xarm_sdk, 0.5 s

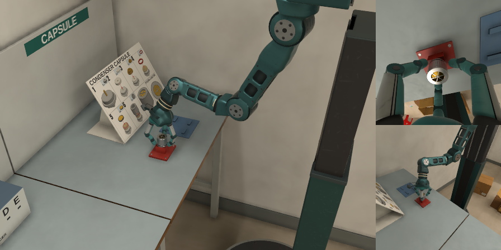R 516 -13 63, 0 -1 -100, -70 -72 1, 52, tips 0 -34 152, 29 17 152, -30 17 153. Base. Camera -87 1129 1056, 32 -75 -58, -92 -40 0
arm.set_servo_cartesian([516.2, -13.2, 63.1, 179.7, -0.1, -44.3])
arm.set_gripper_position(296)
arm.move_thumb(0.0, -34.1, 151.8)
arm.move_index(29.0, 16.7, 152.3)
arm.move_middle(-30.0, 17.3, 152.9)
base.move(0.0, 0.0, 0.0)

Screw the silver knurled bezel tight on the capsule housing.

arm.set_servo_cartesian([517.8, -12.5, 64.1, 179.5, 0.2, 20.0])
arm.set_gripper_position(301)
arm.move_thumb(0.0, -34.1, 152.8)
arm.move_index(29.3, 17.0, 152.3)
arm.move_middle(-30.1, 16.8, 151.9)
base.move(-0.2, 0.0, 0.0)
